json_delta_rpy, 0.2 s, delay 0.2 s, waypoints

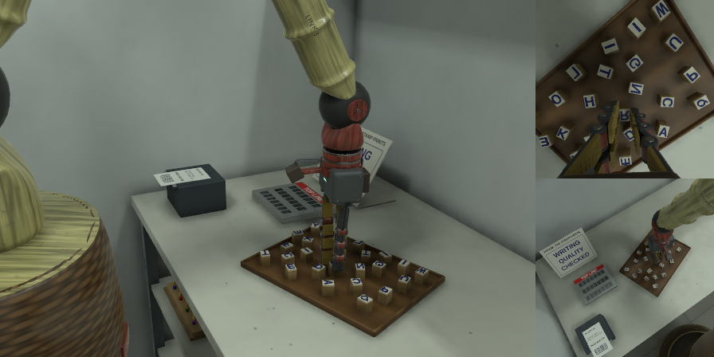R 555 153 40, -1 0 -100, 5 -100 0, 16. Base. Camera 330 -682 531, 11 92 -37, 99 -13 0

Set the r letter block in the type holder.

{"arm": {"position": {"x": 0.0, "y": 0.0, "z": 10.0}, "rotation": {"roll": -0.4, "pitch": -0.1, "yaw": -0.5}, "grip": 0.07}, "base": {"forward": 0.7, "left": 0.7, "turn_left": 0.0}}
